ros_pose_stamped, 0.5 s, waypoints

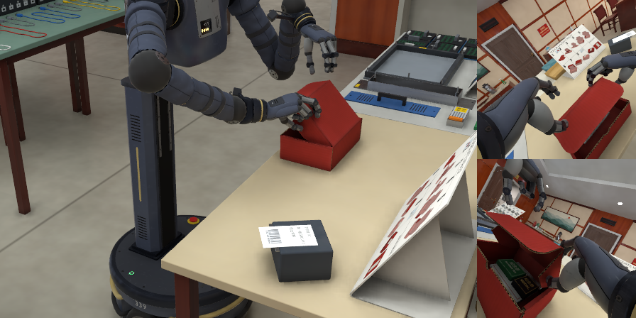R 485 -72 931, 49 55 -67, 57 38 73, 45, tips 15 17 124, 24 77 125, 7 77 125, -10 40 66, -22 39 59. L 451 81 1028, 29 -23 -93, -86 36 -36, 56, tips 15 -11 124, 24 -82 126, 7 -82 126, -10 -41 66, -21 -39 60. Base. Camera 1098 -1535 1624, -44 77 -46, 87 50 1
right_pose: {position: {x: 0.4847, y: -0.0717, z: 0.9313}, orientation: {x: 0.399, y: 0.824, z: 0.389, w: 0.108}}
right_gripper: {position: 0.0449}
right_thumb: {thumb_x: 0.0149, thumb_y: 0.0170, thumb_z: 0.1241}
right_index: {index_x: 0.0238, index_y: 0.0769, index_z: 0.1251}
right_middle: {middle_x: 0.0066, middle_y: 0.0769, middle_z: 0.1254}
right_ring: {ring_x: -0.0099, ring_y: 0.0404, ring_z: 0.0660}
right_little: {little_x: -0.0216, little_y: 0.0389, little_z: 0.0594}
left_pose: {position: {x: 0.4513, y: 0.0811, z: 1.0276}, orientation: {x: -0.536, y: 0.823, z: -0.178, w: 0.062}}
left_gripper: {position: 0.0562}
left_thumb: {thumb_x: 0.0151, thumb_y: -0.0109, thumb_z: 0.1243}
left_index: {index_x: 0.0238, index_y: -0.0822, index_z: 0.1259}
left_middle: {middle_x: 0.0067, middle_y: -0.0821, middle_z: 0.1256}
left_ring: {ring_x: -0.0098, ring_y: -0.0406, ring_z: 0.0657}
left_little: {little_x: -0.0212, little_y: -0.0390, little_z: 0.0596}
base: {forward: 0.0000, left: 0.0000, turn_left: 0.000}

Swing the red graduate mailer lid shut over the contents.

right_pose: {position: {x: 0.4845, y: -0.0716, z: 0.9311}, orientation: {x: 0.398, y: 0.824, z: 0.389, w: 0.108}}
right_gripper: {position: 0.0434}
right_thumb: {thumb_x: 0.0154, thumb_y: 0.0178, thumb_z: 0.1245}
right_index: {index_x: 0.0238, index_y: 0.0739, index_z: 0.1251}
right_middle: {middle_x: 0.0074, middle_y: 0.0772, middle_z: 0.1257}
right_ring: {ring_x: -0.0099, ring_y: 0.0404, ring_z: 0.0648}
right_little: {little_x: -0.0212, little_y: 0.0393, little_z: 0.0592}
left_pose: {position: {x: 0.4369, y: 0.0348, z: 1.0096}, orientation: {x: -0.589, y: 0.805, z: -0.056, w: 0.040}}
left_thumb: {thumb_x: 0.0148, thumb_y: -0.0105, thumb_z: 0.1244}
left_index: {index_x: 0.0238, index_y: -0.0828, index_z: 0.1257}
left_middle: {middle_x: 0.0068, middle_y: -0.0822, middle_z: 0.1256}
left_ring: {ring_x: -0.0098, ring_y: -0.0405, ring_z: 0.0650}
left_little: {little_x: -0.0210, little_y: -0.0390, little_z: 0.0597}
base: {forward: 0.0000, left: -0.0001, turn_left: 0.001}
